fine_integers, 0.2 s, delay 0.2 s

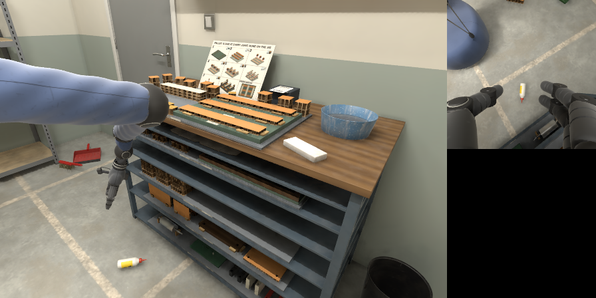R 704 83 500, -26 29 -92, 75 66 0, 72, tips 0 -48 177, 15 46 178, -15 46 178. Base. Camera 103 -828 1267, 79 40 -46, 46 -89 1
70435,8274,50048,-11438,-25231,-2269,7160,0,-4779,17669,1517,4634,17794,-1517,4629,17808,0,0,0

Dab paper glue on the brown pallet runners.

70421,8259,46839,-11444,-25233,-2273,7228,0,-4812,17672,1517,4672,17798,-1517,4668,17812,-12,6,4
